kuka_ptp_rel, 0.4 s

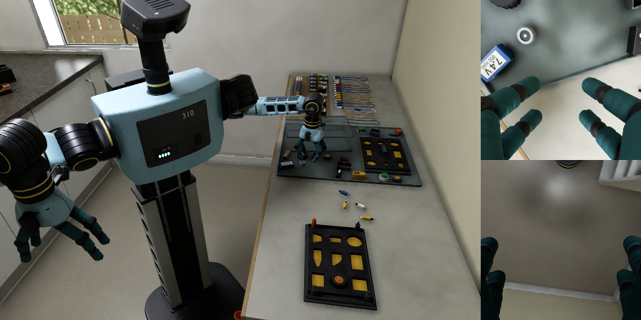R joints 144 84 -111 123 114 -114 -11, 328 -334 401, 0 0 -100, 57 82 0, 112, tips 19 -66 131, 19 66 131, -19 66 131, -19 -66 131. L joints -56 15 68 124 -124 98 -13, 91 533 105, 1 0 -100, 91 41 1, 37, tips 18 27 131, 19 -27 131, -19 -27 131, -19 27 132. Torso joints 762. Base. Camera 874 -287 881, -69 44 -58, 57 82 -5

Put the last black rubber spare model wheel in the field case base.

R: PTP_REL {A1 -0.10, A2 0.10, A3 -0.09, A4 0.10, A5 -0.15, A6 0.12, A7 -0.05}
L: PTP_REL {A1 0.18, A2 -1.60, A3 8.60, A4 -12.41, A5 1.21, A6 -0.69, A7 -5.02}
SET_torso({t1 1.1})
